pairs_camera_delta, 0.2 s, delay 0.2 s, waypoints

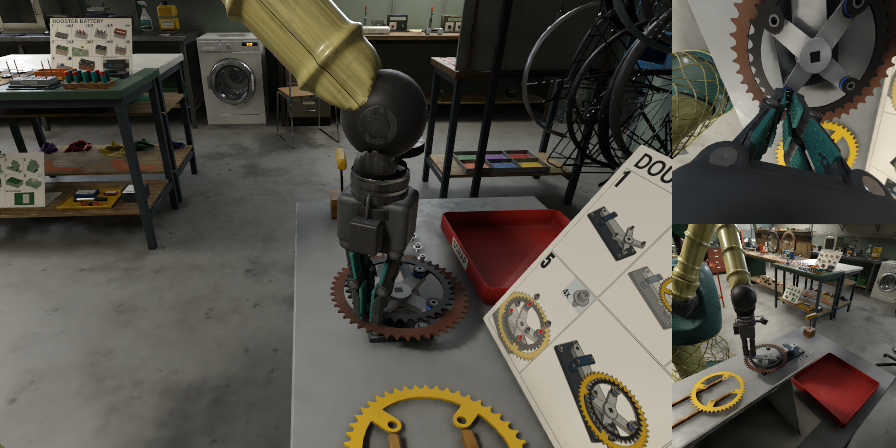R 46 93 547, -1 88 48, 92 19 -34, 9. Base. Camera 1312, 0 -87 -48

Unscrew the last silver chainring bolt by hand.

position x=+13 y=-1 z=+0 rotation rx=+0.4 ry=-47.5 rz=-26.1 grip=-3 | base forward=+0 left=+0 turn_left=+0.0
